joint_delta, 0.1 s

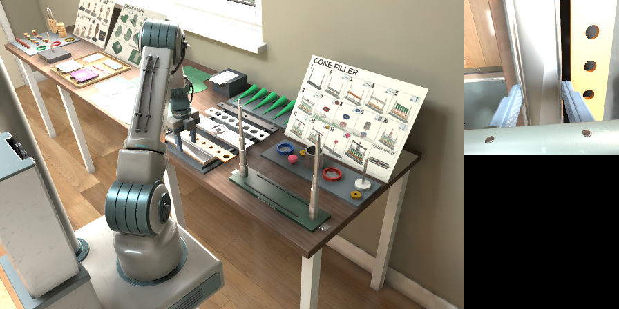R joints -36 44 13 96 -14 42 -34, 442 392 46, 0 0 -100, 100 1 0, 49. Torso joints 430. Base. Camera -185 -634 832, 51 64 -58, 74 -66 -7

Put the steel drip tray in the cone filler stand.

R507475506508505517495490
